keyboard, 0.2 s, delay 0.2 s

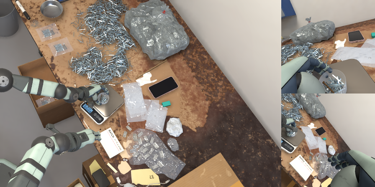R -20 1251 346, 0 100 0, 85 0 53, 81, tips 13 -10 103, 18 89 104, 3 89 105, -11 90 102. L 49 1484 622, 52 84 -18, -44 8 -90, 47, tips 13 -11 105, 20 -70 106, 5 -70 105, -9 -35 48. Camera 2278, 14 90 40, 99 -15 0

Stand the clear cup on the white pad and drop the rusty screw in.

L> d3 r14 s19 e2 x15
